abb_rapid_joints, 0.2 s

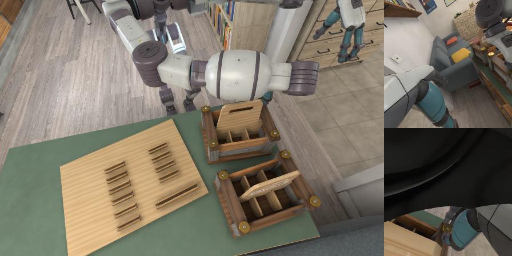R joints 129 -4 -87 54 127 -101 -99, 716 233 913, 0 0 -100, -96 29 0, 20, tips 21 37 152, 33 77 153, 9 77 153. L joints 83 72 -13 110 72 -93 24, 679 499 1045, 0 0 -100, -100 -1 0, 119, tips 21 14 152, 30 -130 154, 6 -130 154. Torso joints 279. Camera 1089 -155 1523, -49 11 -86, 34 94 -7
T_ROB_R: MoveAbsJ [128.6,-4.3,-87.2,54.3,127.0,-101.2,-99.4], vmax, fine, tool0;
T_ROB_R: g_MoveTo 19.7;
T_ROB_R: Set_thumb [20.9,37.1,152.2];
T_ROB_R: Set_index [33.3,77.1,153.4];
T_ROB_R: Set_middle [8.5,77.3,152.6];
T_ROB_L: MoveAbsJ [83.0,71.7,-13.4,110.4,71.6,-93.5,23.6], vmax, fine, tool0;
T_ROB_L: g_MoveTo 119.0;
T_ROB_L: Set_thumb [21.4,13.5,151.9];
T_ROB_L: Set_index [29.9,-129.6,153.6];
T_ROB_L: Set_middle [5.8,-130.1,154.5];
Set_torso [279.2];

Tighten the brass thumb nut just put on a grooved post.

T_ROB_R: MoveAbsJ [127.9,1.9,-86.1,63.2,126.9,-88.4,-81.2], vmax, fine, tool0;
T_ROB_R: g_MoveTo 3.2;
T_ROB_R: Set_thumb [25.9,67.1,141.2];
T_ROB_R: Set_index [31.3,61.1,148.4];
T_ROB_R: Set_middle [7.5,63.3,147.6];
T_ROB_L: MoveAbsJ [83.0,71.8,-13.3,110.5,71.7,-93.5,23.6], vmax, fine, tool0;
